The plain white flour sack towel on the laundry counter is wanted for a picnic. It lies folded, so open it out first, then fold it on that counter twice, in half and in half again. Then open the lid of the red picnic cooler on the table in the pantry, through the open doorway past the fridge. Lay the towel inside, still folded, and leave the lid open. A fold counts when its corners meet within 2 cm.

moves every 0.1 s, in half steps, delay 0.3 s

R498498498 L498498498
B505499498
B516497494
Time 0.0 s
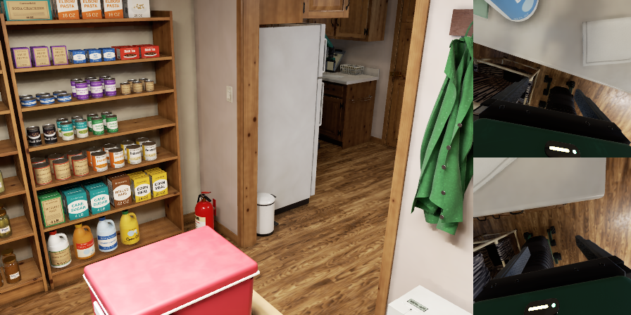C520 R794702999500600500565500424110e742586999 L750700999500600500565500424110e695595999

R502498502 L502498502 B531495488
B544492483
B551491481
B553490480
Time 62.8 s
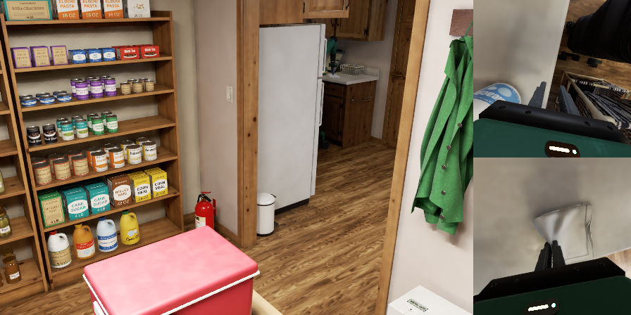C520 R817726999505600493554491416006e799608999 L749702999500600500418500443031e709585999

Le512502494
hold
R502486492 L504494498500496498493e512500494
R512462478 L512486506498482490500
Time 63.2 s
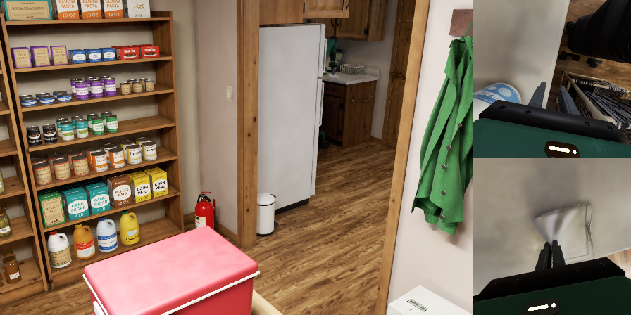C520 R817726999505600493554491416006e799608999 L749702999500600500418500443031e711585999

R520442464 L522480508496474484493
R524432458 L524476510496470482500
R522432456 L526476510496468482493
R520432458 L530476506496468482500
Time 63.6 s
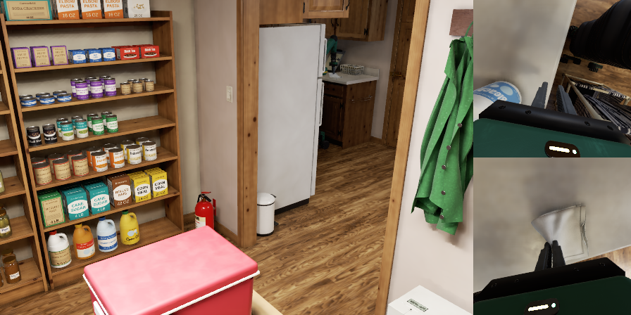C520 R819722999505600493554492416006e798605999 L751700999505600499423503437018e713585999

R514436458 L536478502496468482497
R508438456500500502500 L542478494498468482500
R500440456 L548480486498468480497
R494444456502498504500 L552482478496470480500
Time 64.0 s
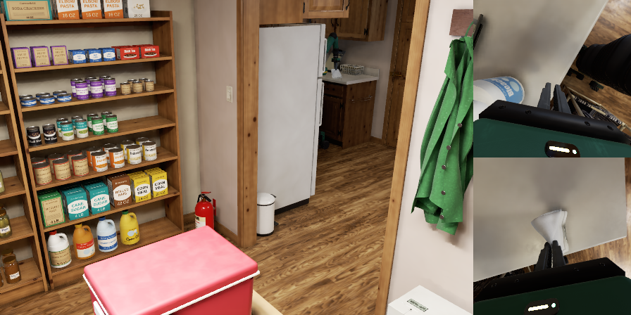C520 R823707999505600494554492416006e794597999 L758696999518598498440509421004e711585999

R488446456504496504500 L558482472496470482500
R484448454504498504500 L566484466496468482500
R482448454504498504500 L570484462496468480500
R482450454504498504500 L568484458496470480500
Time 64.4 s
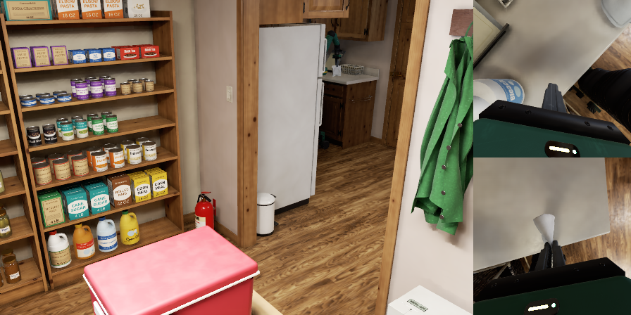C520 R823696999504600495555494417006e786591999 L768693999531595501462514409000e709584999

R484454456502498504500 L566484456496470482500
R488458458502498504500 L564486452496470482500
R494460458502498504500 L562488448496468480500
R500464458 L556490444496468480500
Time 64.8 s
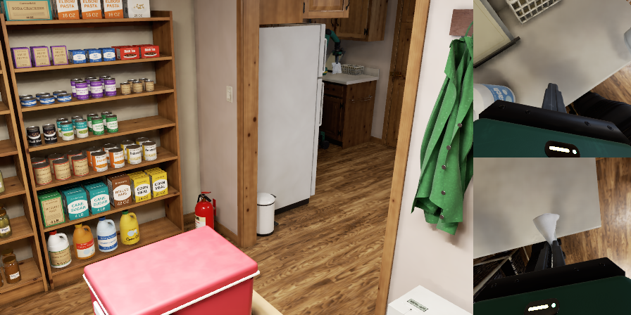C520 R819685999502600499556498417006e773585999 L783690999542590507486514402000e707584999

R504468460 L548490444498472482500
R506476470 L538490450498476486500
R506482476 L528492456498480488500
R506484480 L526494462498482490500
